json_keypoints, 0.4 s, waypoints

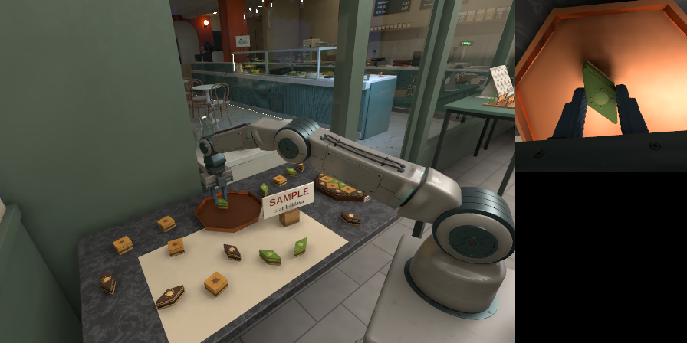R 770 -4 902, 0 0 -100, -30 -95 0, 30. Base. Camera 134 538 1415, 57 -70 -44, -79 -61 -6
{"arm": {"points": [769.6, -4.0, 1021.6, 777.6, 20.0, 901.7, 762.4, -27.5, 901.6]}, "base": [0.0, 0.0, 0.000]}

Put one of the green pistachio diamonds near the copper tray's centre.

{"arm": {"points": [769.7, -3.8, 1017.3, 777.3, 18.2, 897.4, 762.9, -25.4, 897.3]}}
